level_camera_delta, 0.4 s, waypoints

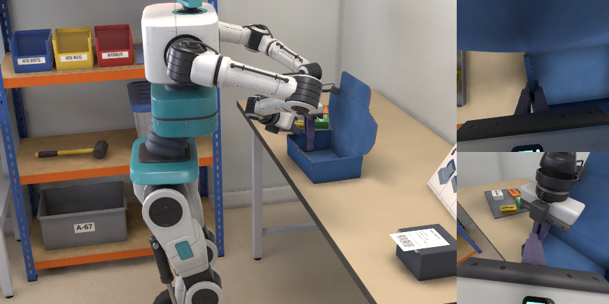R 212 769 1958, 54 55 64, 76 0 -65, 0. L 257 835 1978, 1 100 0, 25 0 -97, 9. Base. Camera 857, -1 40 92, 100 2 0

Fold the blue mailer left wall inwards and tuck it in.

R502499496496501503500 L498502498499500502515 B500500500
